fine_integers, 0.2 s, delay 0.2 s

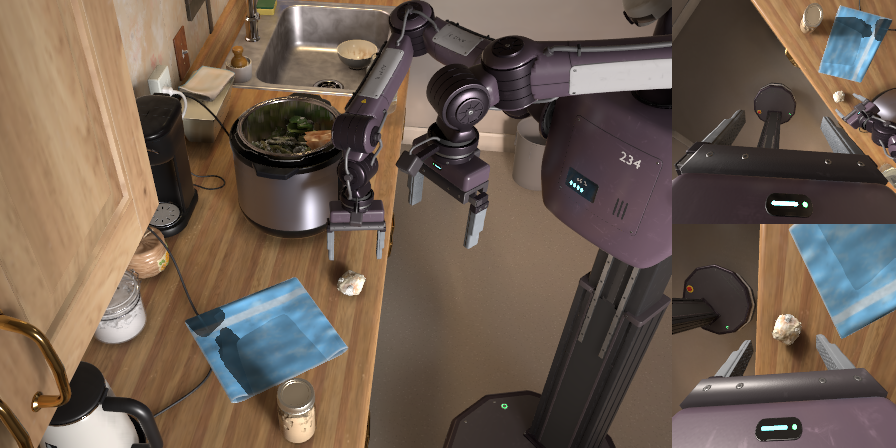R 358 -377 1018, 9 11 -99, 83 -56 2, 91. L 438 -75 1380, 0 0 -100, 0 -100 0, 110. Camera 1033 453 2079, -44 -59 -67, -80 60 0
35789,-37688,101765,-27248,-14424,-2067,9138,43796,-7485,138014,-31394,1,23,11000

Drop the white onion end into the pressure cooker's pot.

36121,-37201,97448,-25758,-17392,-999,9422,43796,-7475,138014,-31404,-1,13,11000
